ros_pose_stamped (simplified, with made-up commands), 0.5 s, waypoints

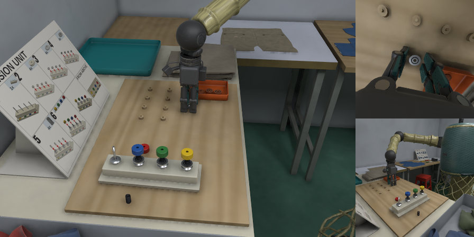R 749 0 830, 0 0 -100, 31 -95 0, 40. Base. Camera 374 843 1426, 36 -73 -58, -90 -44 0
pose: {position: {x: 0.7491, y: 0.0003, z: 0.8301}, orientation: {x: -0.988, y: -0.156, z: -0.001, w: 0.000}}
gripper: {position: 0.0399}
base: {forward: 0.0000, left: 0.0000, turn_left: 0.000}

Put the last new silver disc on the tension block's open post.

pose: {position: {x: 0.7485, y: -0.0003, z: 0.8280}, orientation: {x: -0.988, y: -0.154, z: 0.000, w: 0.000}}
gripper: {position: 0.0189}
base: {forward: 0.0002, left: 0.0000, turn_left: 0.000}
